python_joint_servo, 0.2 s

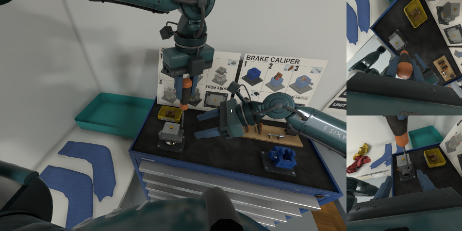R joints 67 40 -75 105 -73 47 -42, 433 15 125, -3 83 -56, 100 3 0, 66. L joints 128 21 -117 95 -56 79 102, 444 73 234, 2 2 -100, 64 -77 -1, 29. Torso joints 502. Base. Head 15 44. Camera 109 20 473, 69 18 -70, 25 -97 0
right.servo_j([1.172, 0.701, -1.312, 1.839, -1.271, 0.821, -0.738])
right.gripper.move(0.066)
left.servo_j([2.242, 0.363, -2.038, 1.665, -0.984, 1.372, 1.784])
left.gripper.move(0.029)
torso.move(0.502)
base.move(0.000, 0.000, 0.000)
head.move(0.254, 0.770)

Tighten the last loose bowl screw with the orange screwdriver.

right.servo_j([1.173, 0.701, -1.311, 1.839, -1.270, 0.822, -0.738])
left.servo_j([2.309, 0.319, -2.135, 1.659, -0.903, 1.317, 2.225])
left.gripper.move(0.000)
